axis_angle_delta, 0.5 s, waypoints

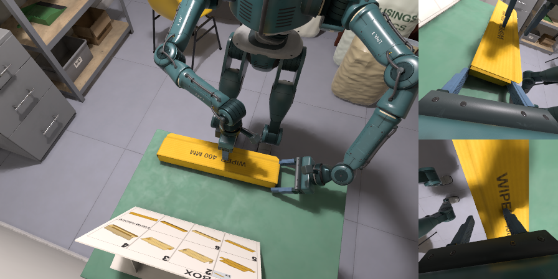R 495 -2 55, 4 -2 -100, 100 5 3, 64. L 530 183 23, 10 -82 -56, -99 -13 2, 85. Base. Camera 906 110 871, -45 -20 -87, -34 94 -4

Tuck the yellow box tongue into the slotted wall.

right position: 0.3 -0.2 0.3; rotation: 0.08 0.99 0.09 5.7; gripper: 6.5
left position: 0.1 1.1 -0.2; rotation: -0.47 0.05 -0.88 1.5; gripper: 7.7
base: 0.0 0.0 0.0
